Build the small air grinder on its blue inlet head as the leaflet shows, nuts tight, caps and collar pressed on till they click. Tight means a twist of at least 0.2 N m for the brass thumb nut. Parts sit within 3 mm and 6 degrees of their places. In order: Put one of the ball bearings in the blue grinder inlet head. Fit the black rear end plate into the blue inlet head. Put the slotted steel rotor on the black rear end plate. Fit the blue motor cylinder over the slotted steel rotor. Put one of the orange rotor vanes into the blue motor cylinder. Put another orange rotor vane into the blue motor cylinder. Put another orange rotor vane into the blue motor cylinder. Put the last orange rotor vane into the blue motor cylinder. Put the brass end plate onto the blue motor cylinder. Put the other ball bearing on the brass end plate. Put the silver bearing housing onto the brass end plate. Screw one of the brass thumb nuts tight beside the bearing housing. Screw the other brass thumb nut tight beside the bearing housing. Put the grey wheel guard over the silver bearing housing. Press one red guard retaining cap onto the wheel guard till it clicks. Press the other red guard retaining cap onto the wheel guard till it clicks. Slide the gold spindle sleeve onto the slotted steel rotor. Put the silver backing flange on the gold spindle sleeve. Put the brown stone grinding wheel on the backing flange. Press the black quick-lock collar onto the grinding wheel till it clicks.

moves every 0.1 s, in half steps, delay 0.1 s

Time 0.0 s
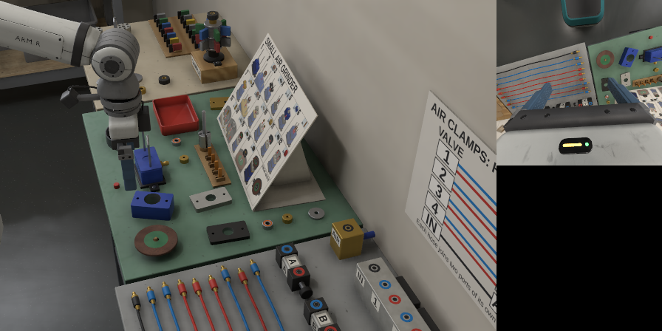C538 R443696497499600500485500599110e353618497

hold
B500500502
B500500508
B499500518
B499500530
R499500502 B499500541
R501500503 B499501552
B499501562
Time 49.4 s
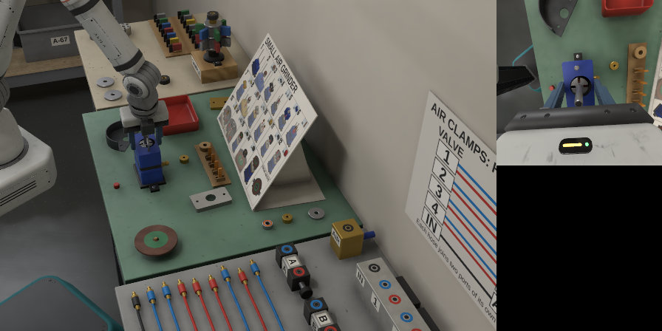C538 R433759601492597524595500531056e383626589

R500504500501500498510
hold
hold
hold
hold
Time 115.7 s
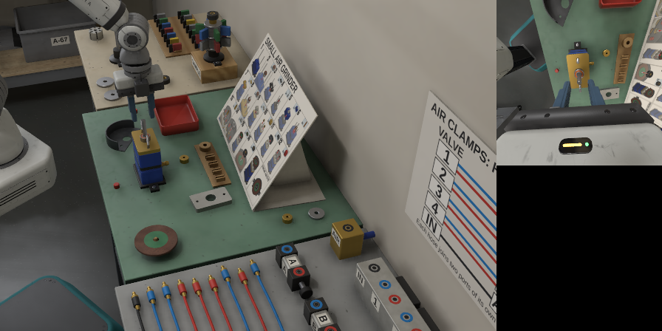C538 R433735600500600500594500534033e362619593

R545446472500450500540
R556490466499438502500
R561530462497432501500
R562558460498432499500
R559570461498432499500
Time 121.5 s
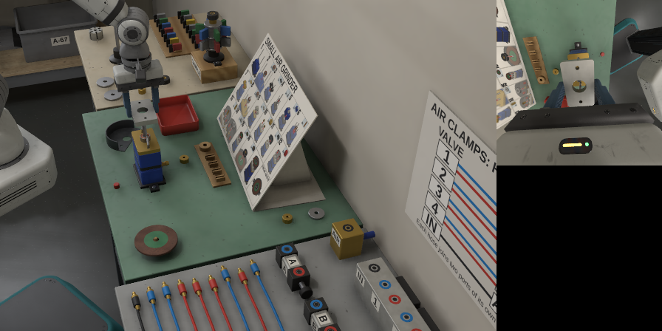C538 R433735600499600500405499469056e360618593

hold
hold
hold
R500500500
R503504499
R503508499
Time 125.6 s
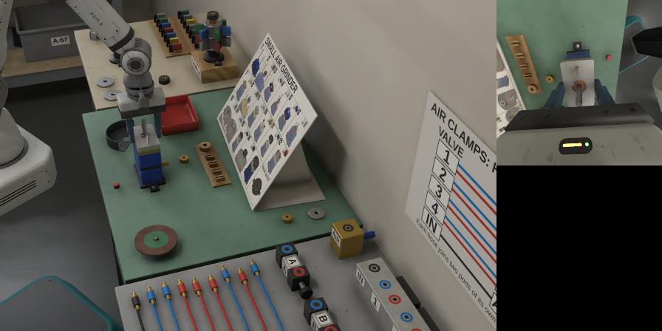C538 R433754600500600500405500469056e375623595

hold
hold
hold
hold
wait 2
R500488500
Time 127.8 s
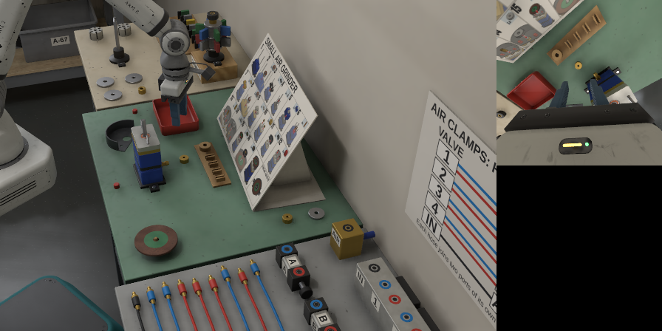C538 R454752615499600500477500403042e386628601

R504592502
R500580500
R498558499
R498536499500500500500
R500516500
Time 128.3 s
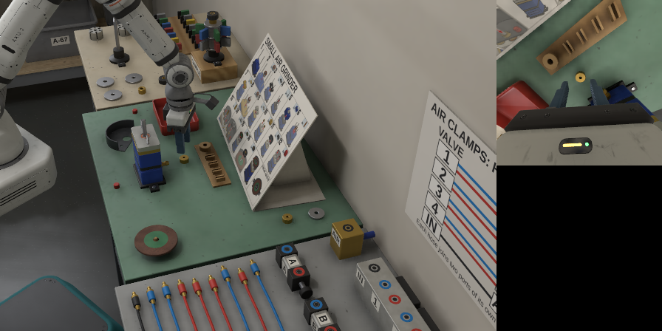C538 R455772616500600500480500402042e401638604

R500504500
hold
hold
R499508497
R499518497
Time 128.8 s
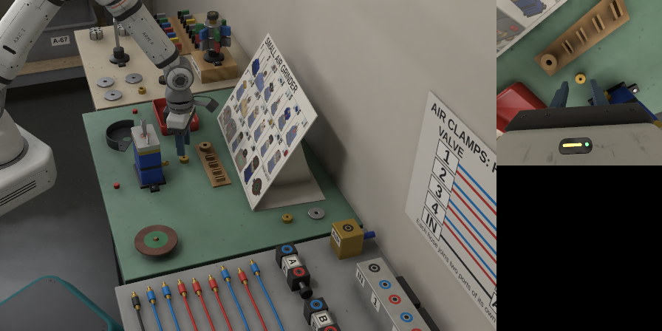C538 R455774616500600500480500402042e402639604

R499528497
R498534499
R498532499
R500522500
R500510500
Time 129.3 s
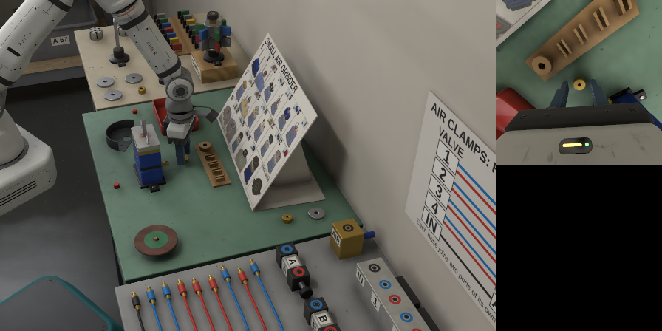C538 R455781615499600500480500402042e407643605

R500502500
hold
R500500500500502500460
R500500500500502500460
R500500500500500500460
hold
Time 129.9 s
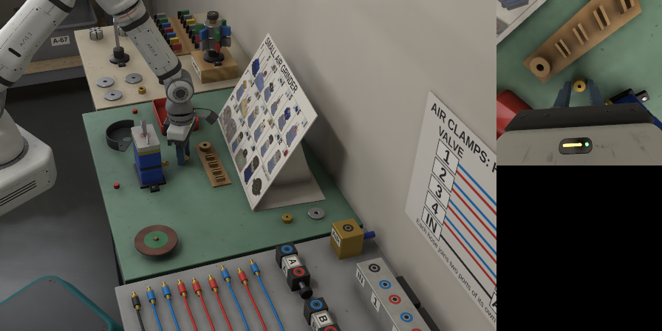C538 R455782615500600500479500402027e407644605

hold
hold
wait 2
R500486500
R500470500
R498444499
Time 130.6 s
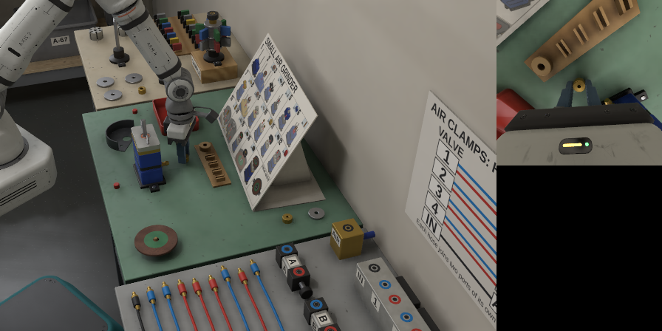C538 R455780615500600500480500402024e407643605

R495422497500502500500
R490404497498506499500
R484396496500508500500
R478396495500512500500
R472398492500518500500
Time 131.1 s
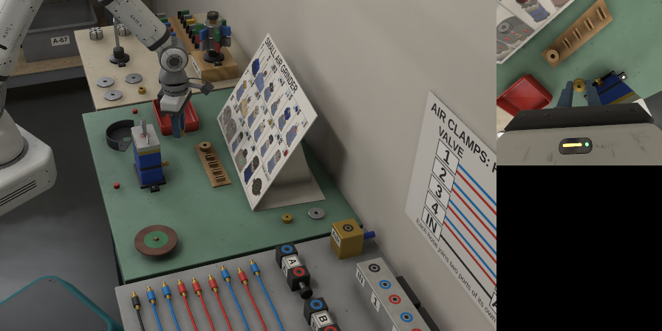C538 R452757615501600500475500403024e392632602

R462402491499524502500
R452406488499528502500
R442412485500534500500
R435424481502538501500
R434460483501540503500
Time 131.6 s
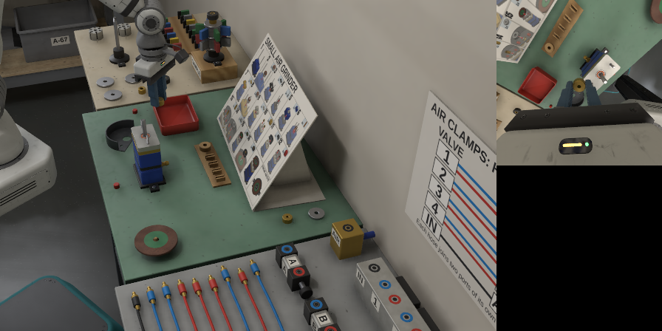C538 R440732612501600500451500413024e367620597

R442500485499536502500
R466542491499522502500
R488566496500508500500
R500560500
R502538501
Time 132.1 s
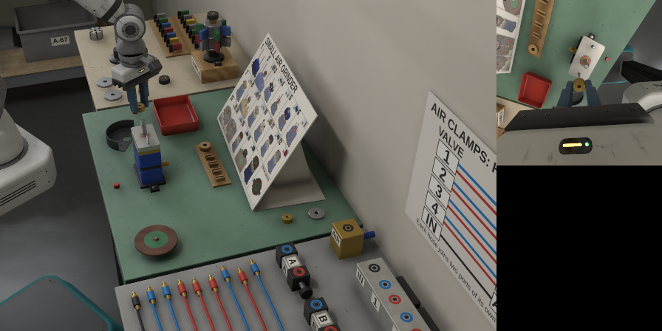C538 R430738609500600500434500425024e359618595

R498516499
hold
R500500500
hold
R500500500
R502504501
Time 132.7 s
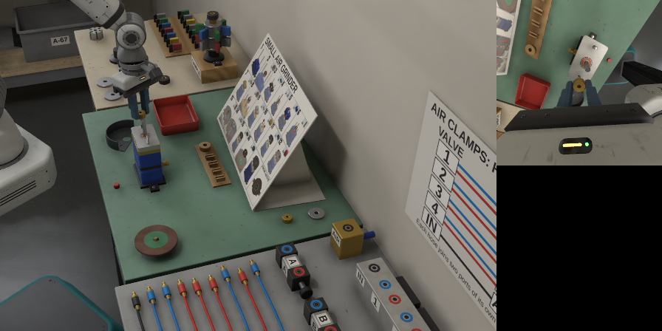C538 R430742609500600500434500425024e363619596

R502508501
R502510501
R500508500
R500506500
R500504500
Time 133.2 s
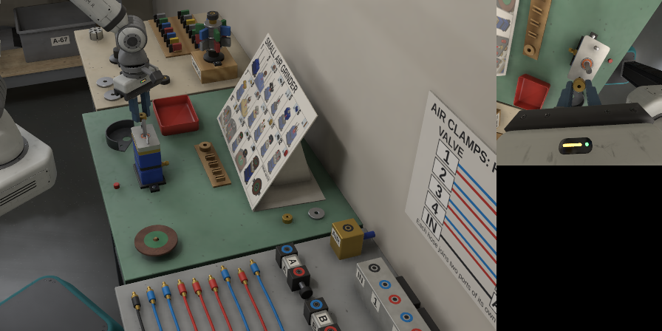C538 R430744609500600500434500425024e365620596

R500504500
R500508500
R500510500
R500510500
R500510500
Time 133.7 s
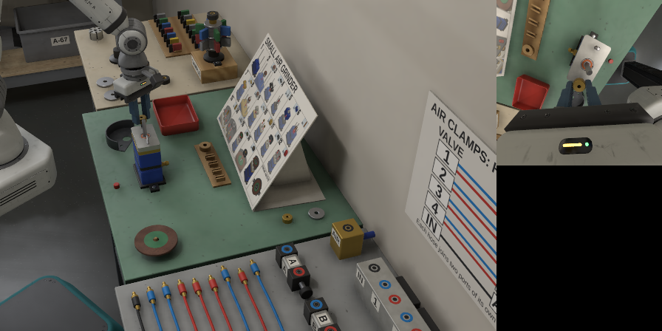C538 R430746609500600500434500425024e366620596

R500512500
R500510500
R500510500
R500508500
R500506500
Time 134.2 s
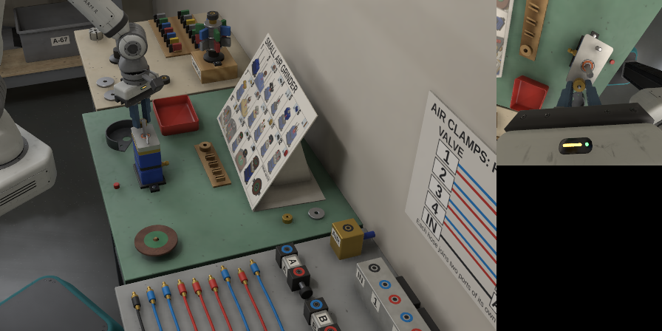C538 R430749609501600500434500425024e368621597

R500504500
hold
hold
R500504500502516501500
R500504500502532501500
R500504500500554500500
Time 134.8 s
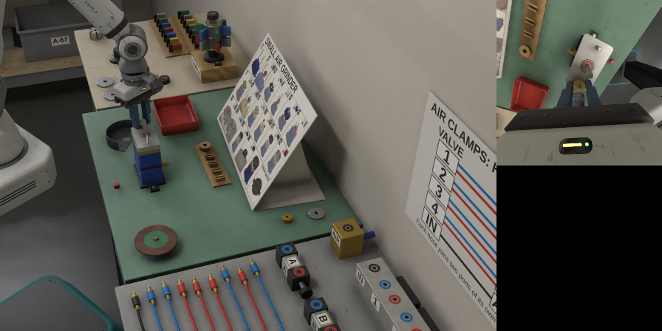C538 R430749609500600500430500428024e369621597

R500504500500572500500
R500504500502590501500
R500504500502602501500
R500504500502608501500
R500504500502610501500
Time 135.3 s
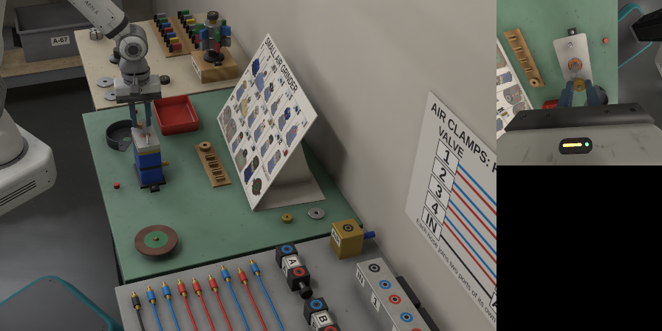C538 R430749609500600500402500480024e369621597

R500504500502610501500
R500504500500608500500
R500504500500608500500
R500504500502610501500
R500504500502610501500
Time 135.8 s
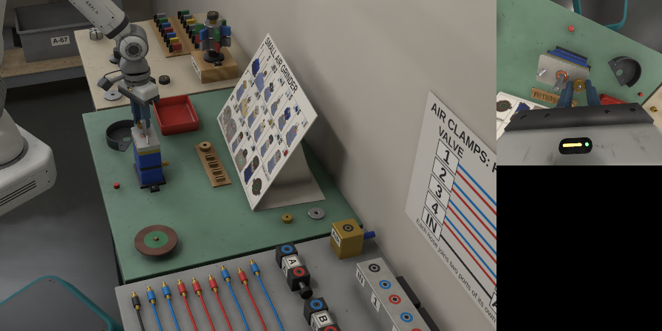C538 R430749609500600500438500578024e369621597

R499504502503608499500
R499504502503608499500
R499504502502610501500
R499504502502610501500
R499504502503608499500
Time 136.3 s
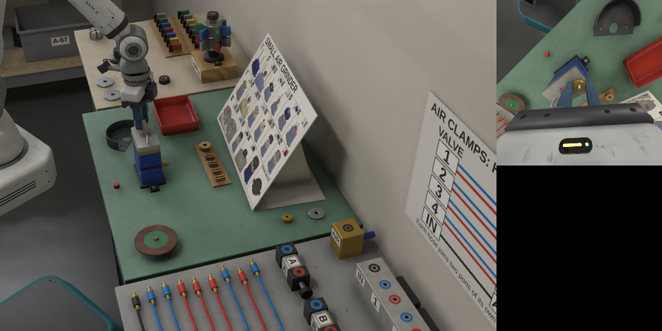C538 R430749609500600500533500594024e369621597

R499504502503608499500
R499504502503608499500
R499504502502610501500
R499504502503610499500
R499504502503608499500
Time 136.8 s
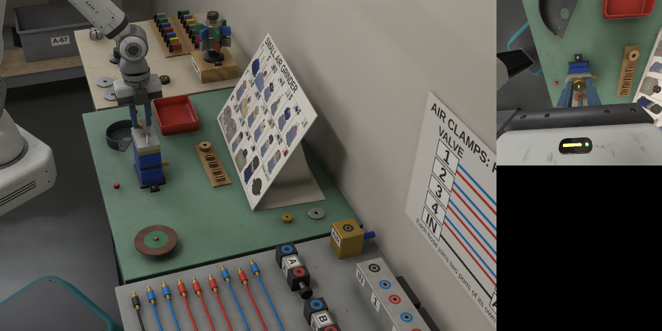C538 R430749609500600499597500523024e370621597

R501504503503608499500
R501504503502610501500
R501504503502606501500
R501504503501592498500
R501504503501572498500
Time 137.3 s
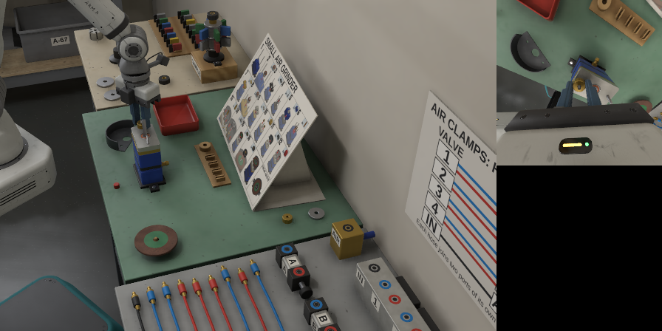C538 R430749609500600500572500431024e370621597

R502504501500542500500
R502504501500516500500
hold
hold
R500500500
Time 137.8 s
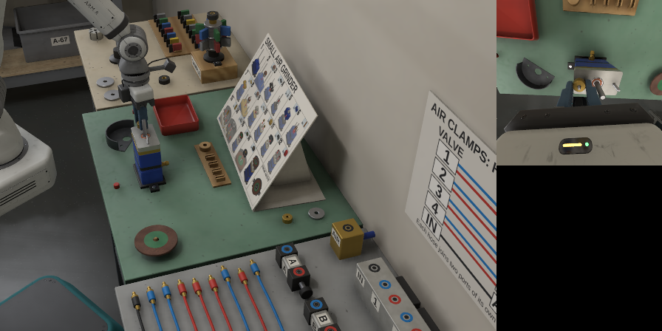C538 R430749609500600499544500410024e369621597

hold
hold
hold
R502500501500500500515
R502500501500500500506
hold
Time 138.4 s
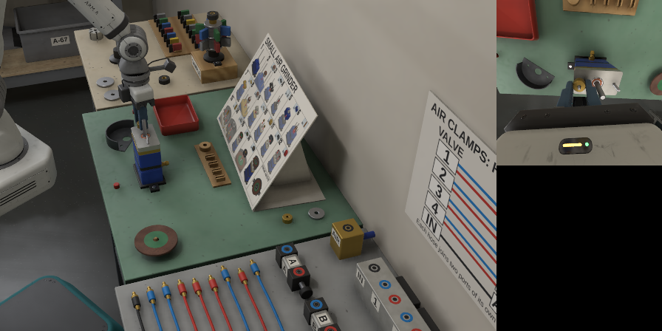C538 R430749609500600499545500410027e369621597

hold
R498500499496496498500
R500502500488484496500
R501502503484462496500
R501502503488430501500
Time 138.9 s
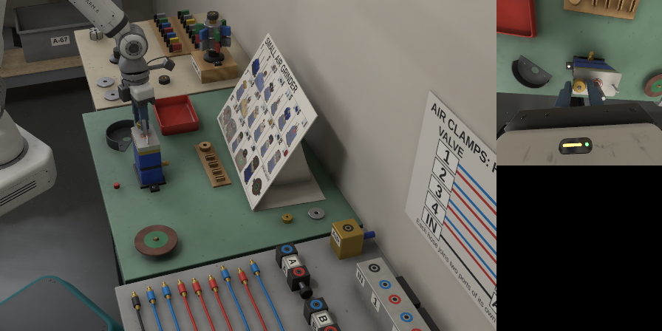C538 R430750609502600494552494415030e369621598

R500500500494406506500
R499500497497398510500
R500500500497396510500
R500500500495394509500
R500500500496394507500
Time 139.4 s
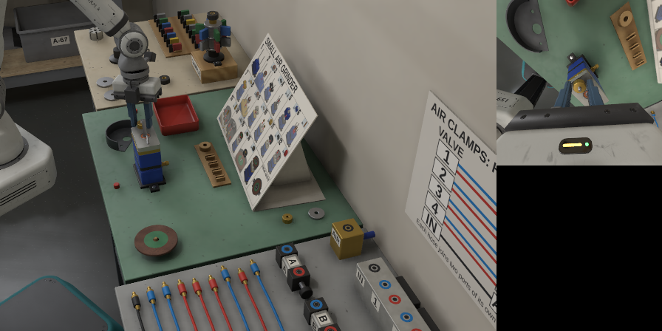C538 R430750609503600492599496487030e369621599

R500500500498394508500
R500500500497396510500
R500500500495396509500
R500500500495394509500
R500498500495394509500
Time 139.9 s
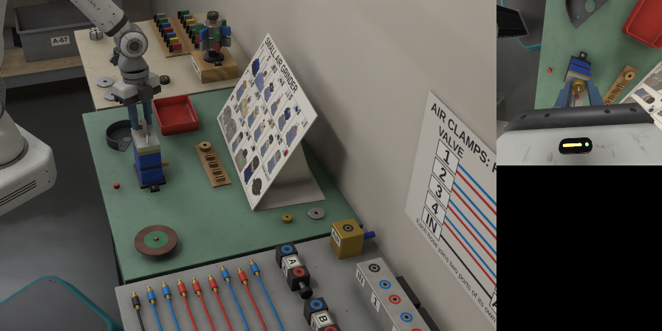C538 R430750609503600492565504575030e369621599

R500500500497394510500
R500500500497394510500
R500500500496396507500
R500500500496396507500
R500500500495394509500
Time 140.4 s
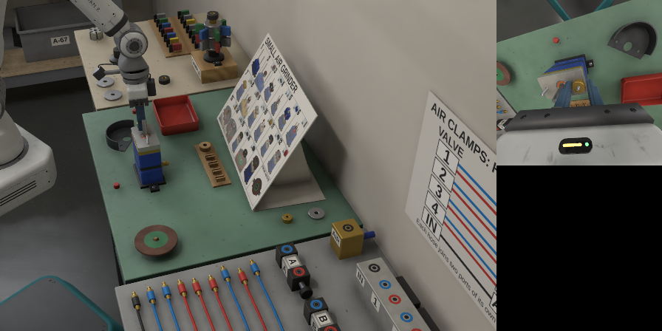C538 R430750609503600492473509596030e369621599

R501500498495394509500
R500500500497394510500
R500498500497396510500
R500498500495396509500
R500500500496394507500
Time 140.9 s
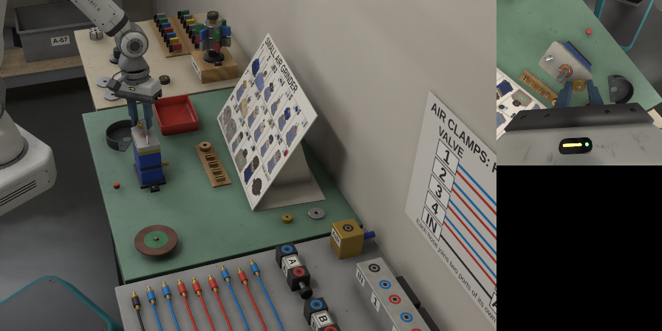C538 R430750609502600492405505530030e369621599

R498500499496394507500
R500500500495394509500
R500500500495394509500
R500500500497396510500
R500500500497396510500
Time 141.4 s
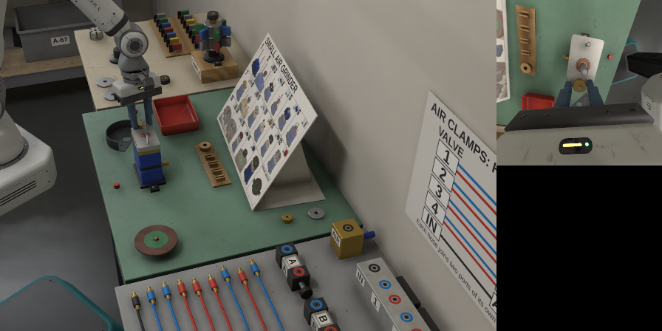C538 R430750609503600491423497437030e369621599

R500500500496394507500
R500500500501406507500
R500498500510436507500
R501500498515464506500
R500500500510484503500
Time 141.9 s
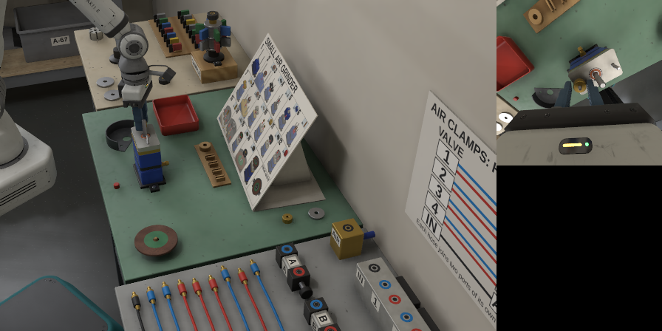C538 R430750609501600497490497401030e369621598

hold
hold
R500500500500500500470
hold
hold
hold
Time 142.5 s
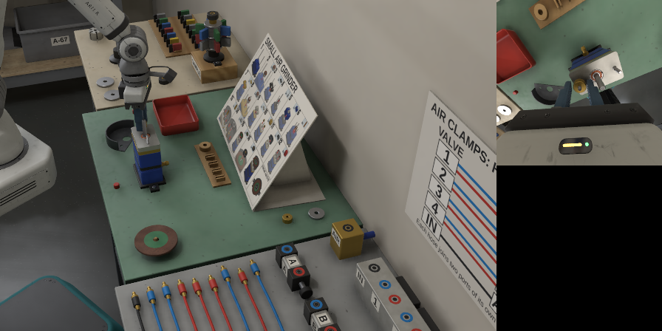C538 R430750609500600500494500400029e370621597

hold
hold
R500500500502512501500
R500500500502536501500
R500500500500564500500
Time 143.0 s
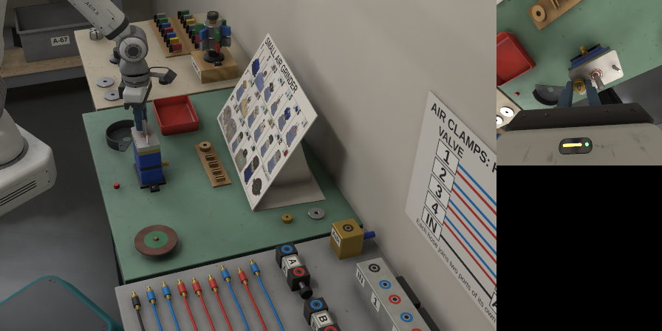C538 R430750609500600500487500401024e370621597

R500500500500588500500
R500500500502602501500
R500500500503608499500
R500500500503608499500
R500500500500608500500
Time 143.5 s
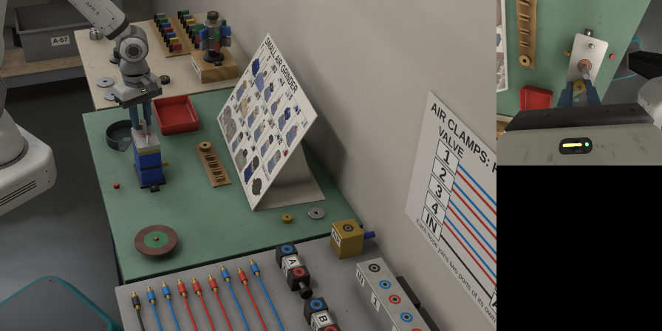C538 R430750609500600500416500446024e370621597

R500500500500608500500
R500500500503608499500
R500500500503608499500
R500500500500608500500
R500500500500608500500
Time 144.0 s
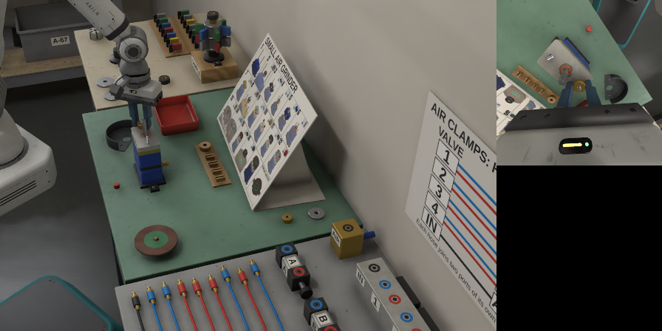C538 R430750609500600500406500533024e370621597

R500500500502610501500
R500500500502610501500
R499500502500608500500
R499500502503608499500
R499500502503608499500
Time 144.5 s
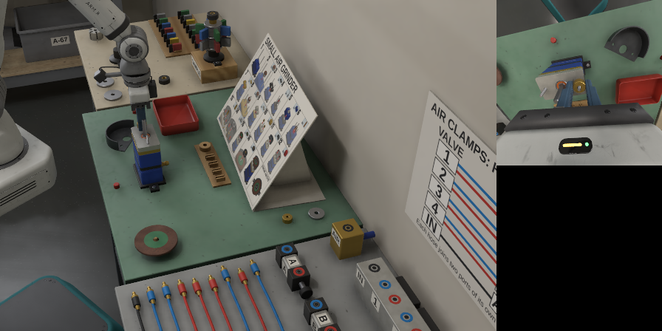C538 R430750609500600500488500599024e370621597

R499500502502608501500
R499500502502608501500
R499500502503608499500
R499500502503608499500
R499500502503608499500
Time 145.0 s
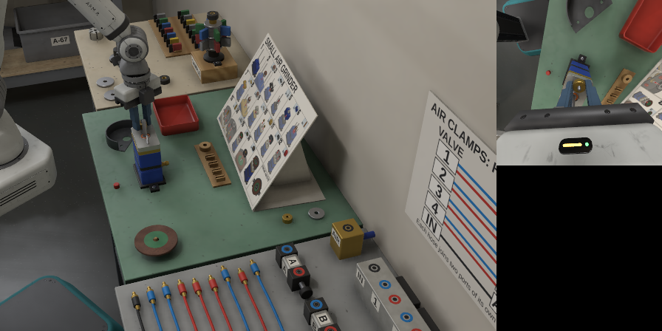C538 R430750609500600500578500563024e370621597

R499500502503608499500
R499500502503610499500
R499500502503610499500
R499500502500608500500
R499500502500608500500
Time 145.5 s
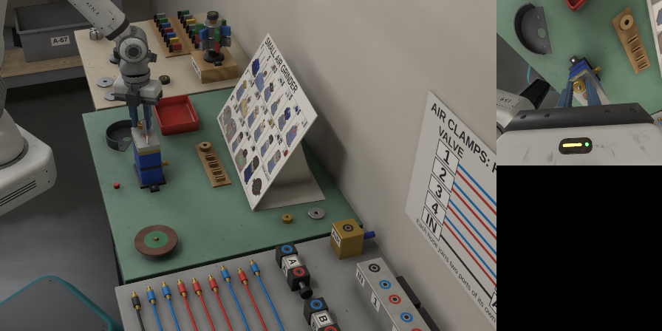C538 R430750609500600500594500467024e370621597

R499500502501602498500
R499500502501586498500
R499500502503562499500
R500500500502532501500
hold
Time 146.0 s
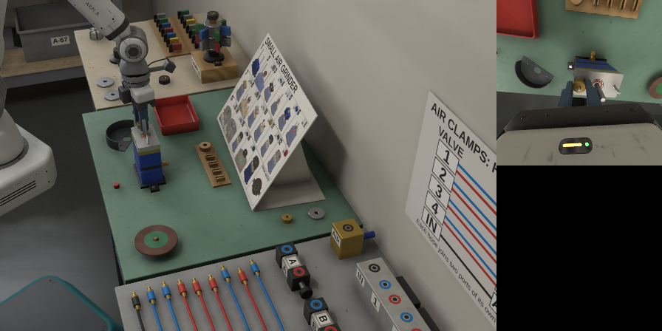C538 R430750609500600500546500411024e370621597

hold
R500500500500500500514
R500500500500500500506
hold
hold
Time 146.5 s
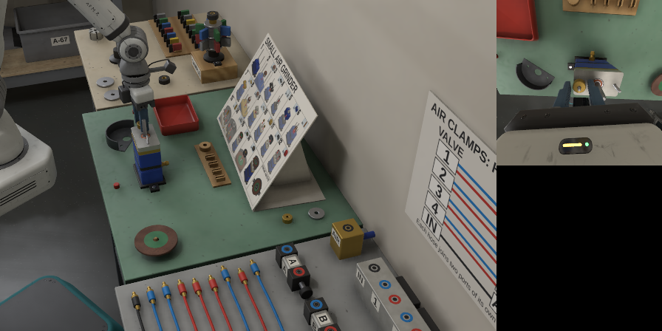C538 R430750609500600500544500410033e370621597

hold
R500500500492490498500
R500500500484476496500
R501498503486446497500
R500498500492416502500
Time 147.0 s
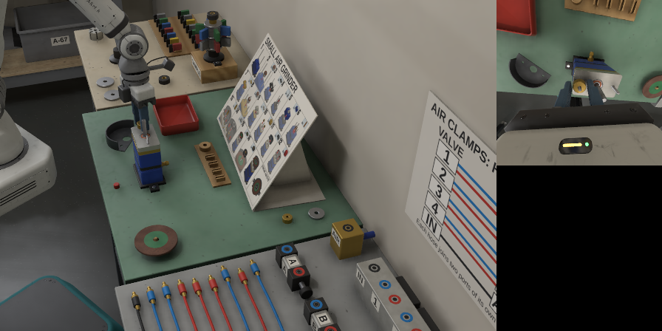C538 R430750609502600493556493417030e370621598

R500500500495398509500
R500500500495394509500
R500500500496396507500
R500500500497396510500
R500500500497394510500
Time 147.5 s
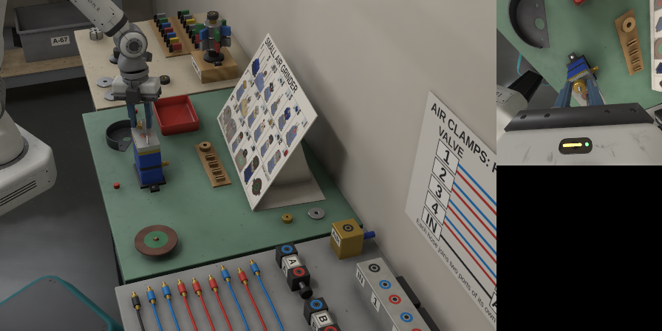C538 R430750609503600492600496497030e369621599

R502500501497394510500
R500498500495396509500
R500498500496396507500
R500500500498394508500
R498500499497394510500
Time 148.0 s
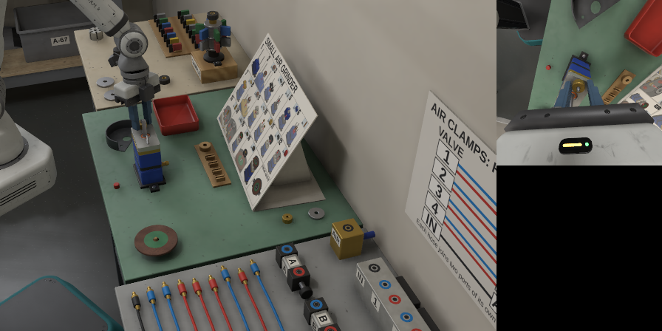C538 R430750609503600492558505581030e369621599

R500500500495394509500
R500500500495394509500
R500500500495394509500
R501500498495396509500
R500500500496396507500
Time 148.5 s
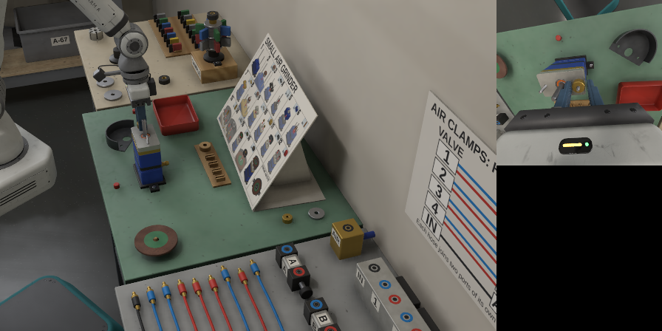C538 R430750609503600492463509593030e369621599

R500500500498394508500
R500500500497394510500
R500500500495394509500
R500500500495394509500
R498498499495396509500
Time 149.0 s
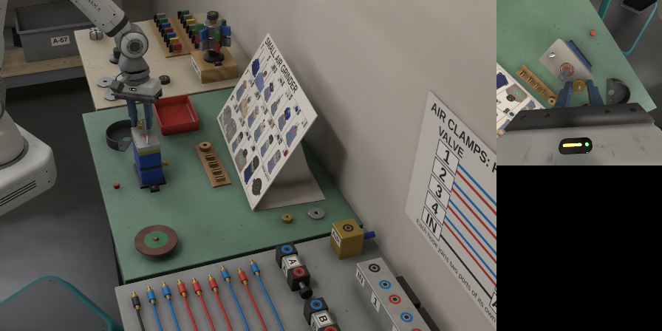C538 R430750609503600492402504520030e370621599

R500498500496396507500
R500500500498394508500
R500500500497394510500
R500500500495394509500
R500500500496394507500
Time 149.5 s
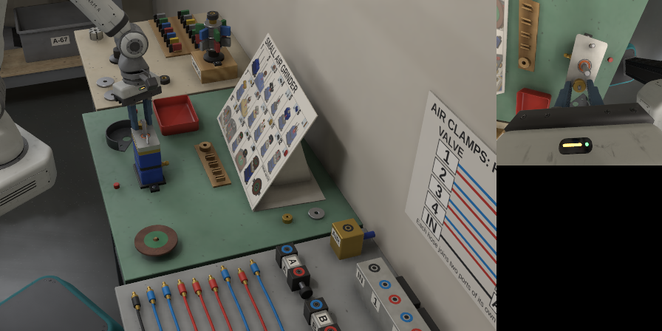C538 R430750609502600492429496429030e370621599

R500500500498398508500
R500500500505420507500
R500500500514450507500
R500498500513476505500
hold
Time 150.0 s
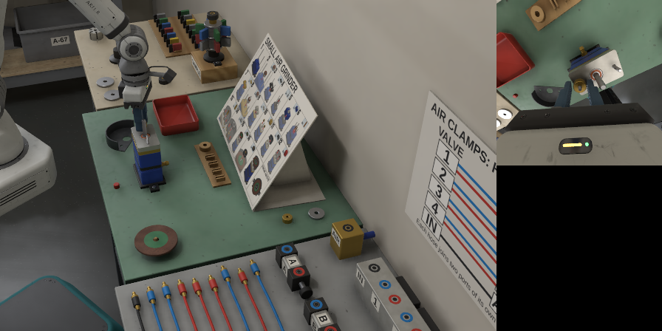C538 R430750609500600499492499400030e370621598

hold
R500500500500500500470
hold
hold
hold
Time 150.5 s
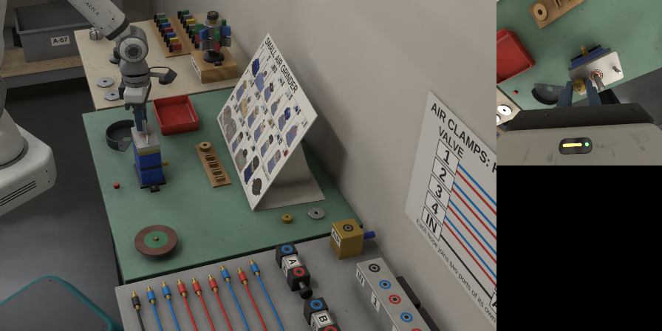C538 R430750609500600500494500400024e370621597

R499500502500502500500
R499500502500524500500
R499500502500550500500
R499500502500578500500
R499500502502598501500
R499500502502608501500
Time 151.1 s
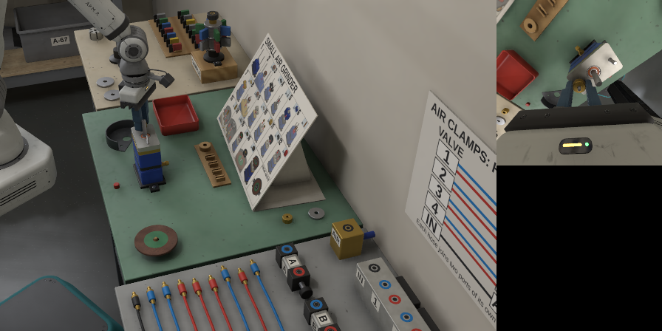C538 R430750609500600500461500408024e370621597

R499500502502610501500
R499500502503608499500
R499500502503608499500
R499500502500610500500
R499500502500610500500
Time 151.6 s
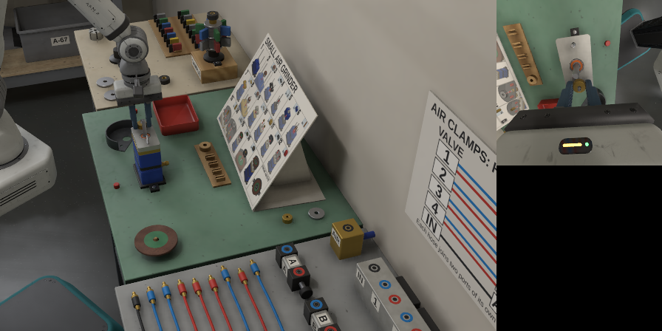C538 R430750609500600500402500483024e370621597

R499500502503610499500
R499500502503610499500
R499500502502610501500
R499500502502608501500
R499500502502608501500
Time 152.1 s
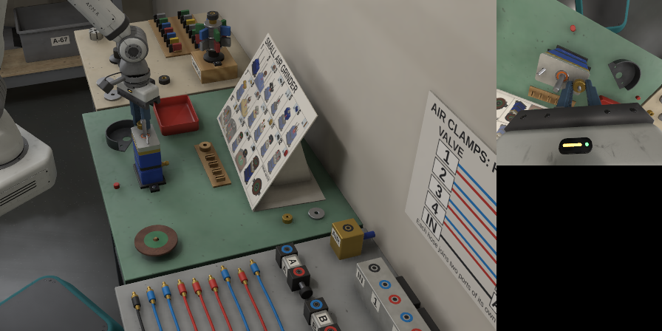C538 R430750609500600500434500575024e370621597

R499500502502608501500
R499500502503608499500
R500500500503608499500
R500500500503608499500
R500500500502608501500
